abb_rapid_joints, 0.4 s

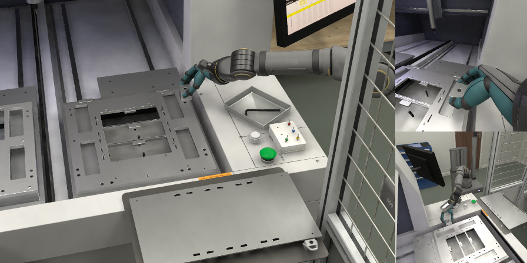R joints 40 50 14 52 -49 36 104, 627 -408 49, 65 -7 -75, -11 -99 0, 35, tips 13 16 104, 17 63 105, 3 64 105. Torso joints 444. Camera 932 923 979, -20 -76 -62, -97 25 0
MoveAbsJ [39.6,50.1,14.1,51.6,-49.0,35.7,104.5], vmax, fine, tool0;
g_MoveTo 34.6;
Set_thumb [12.5,16.1,104.0];
Set_index [16.9,63.1,104.9];
Set_middle [3.1,63.6,104.9];
Set_torso [443.8];

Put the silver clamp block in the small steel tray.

MoveAbsJ [27.6,34.6,2.3,74.6,-57.7,46.1,135.9], vmax, fine, tool0;
g_MoveTo 20.1;
Set_thumb [13.8,35.4,99.0];
Set_index [16.8,49.7,102.1];
Set_middle [3.6,55.4,102.9];
